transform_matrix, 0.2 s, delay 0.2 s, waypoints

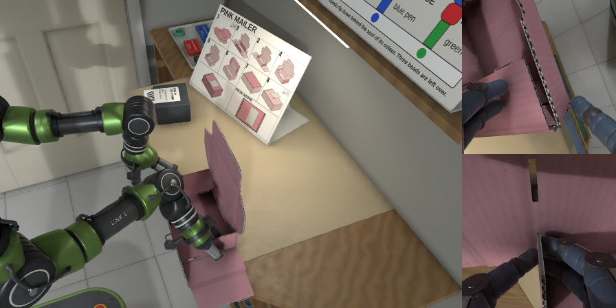R 507 -103 25, 48 3 -88, 1 100 4, 0, tips 0 -7 144, 12 8 146, -12 7 145. L 424 98 61, 35 -31 -89, -77 45 -46, 66, tips 0 41 145, 12 -40 147, -12 -45 147. Base. Camera 293 -685 961, 27 66 -70, 93 -38 1
right matrix: -0.877 0.011 0.480 0.507 0.028 0.999 0.029 -0.103 -0.479 0.039 -0.877 0.025; gripper: 0.000; thumb: 0.000 -0.007 0.144; index: 0.012 0.008 0.146; middle: -0.012 0.007 0.145
left matrix: -0.535 -0.768 0.351 0.424 -0.841 0.446 -0.306 0.098 0.078 -0.459 -0.885 0.061; gripper: 0.066; thumb: 0.000 0.041 0.145; index: 0.012 -0.040 0.147; middle: -0.012 -0.045 0.147
base: 0.000 0.000 0.000

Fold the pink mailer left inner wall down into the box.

right matrix: -0.884 0.008 0.468 0.506 0.024 0.999 0.028 -0.105 -0.468 0.036 -0.883 0.019; thumb: 0.000 0.014 0.132; index: 0.012 -0.015 0.133; middle: -0.012 -0.011 0.137
left matrix: -0.796 -0.535 0.282 0.414 -0.601 0.754 -0.265 0.111 -0.071 -0.380 -0.922 0.055; gripper: 0.064; middle: -0.012 -0.039 0.146
